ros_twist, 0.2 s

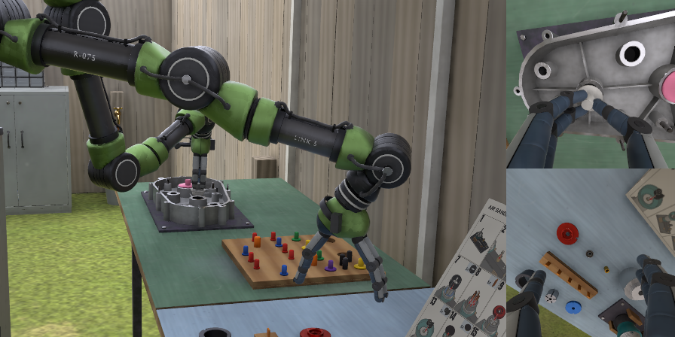R 706 -236 134, 0 -1 -100, 94 -34 0, 126, tips 0 -75 146, 12 74 147, -12 74 147. L 304 619 99, -3 -9 -100, -18 98 -8, 4, tips 0 10 144, 12 -13 146, -12 -10 146. Base. Camera 668 -1392 567, -10 97 -20, 99 11 3

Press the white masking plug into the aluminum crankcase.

right_twist: {linear: {x: 0.000, y: 0.000, z: 0.000}, angular: {x: 0.00, y: 0.00, z: 0.00}}
right_gripper: {position: 0.126}
right_thumb: {thumb_x: 0.000, thumb_y: 0.000, thumb_z: 0.000}
right_index: {index_x: 0.000, index_y: 0.000, index_z: 0.000}
right_middle: {middle_x: 0.000, middle_y: 0.000, middle_z: 0.000}
left_twist: {linear: {x: 0.000, y: 0.000, z: 0.000}, angular: {x: 0.00, y: 0.00, z: 0.00}}
left_gripper: {position: 0.000}
left_thumb: {thumb_x: 0.000, thumb_y: 0.000, thumb_z: 0.000}
left_index: {index_x: 0.000, index_y: 0.000, index_z: 0.000}
left_middle: {middle_x: 0.000, middle_y: 0.000, middle_z: 0.000}
cmd_vel: {linear: {x: 0.000, y: 0.000}, angular: {z: 0.00}}
